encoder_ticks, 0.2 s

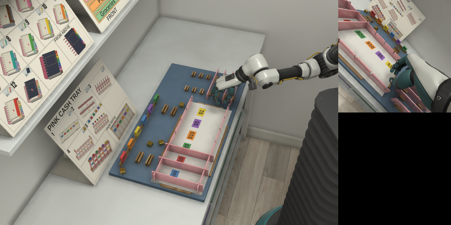R joints -15 32 120 9 -63 33, 396 -365 100, 10 -3 -99, 96 -24 11, 13, tips 15 33 124, 24 60 125, 6 61 125, -10 40 66, -21 39 60. Torso joints 457. Base. Camera 806 832 1261, -11 -71 -70, -98 17 -2
1875,2413,3413,2149,1328,2423,13,15,33,124,24,60,125,6,61,125,-10,40,66,-21,39,60,457,0,0,2048

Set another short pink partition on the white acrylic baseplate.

1875,2415,3412,2150,1330,2424,13,15,33,124,24,61,125,6,61,125,-10,40,65,-21,39,60,457,-19,-33,2081
